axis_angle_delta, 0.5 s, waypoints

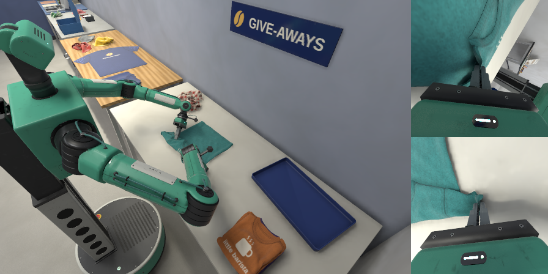R 525 -276 34, 34 0 -94, 1 -100 0, 4. L 554 39 31, -64 -41 -65, -55 -35 76, 2. Base. Camera 112 -840 950, 44 58 -69, 79 -61 0

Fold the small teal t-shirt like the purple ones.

right position: 0.0 0.0 0.0; rotation: -0.88 -0.12 0.46 0.1; gripper: 0.6
left position: -0.6 0.2 1.0; rotation: 0.18 -0.87 -0.45 5.8; gripper: 0.0
base: 0.0 0.0 0.0
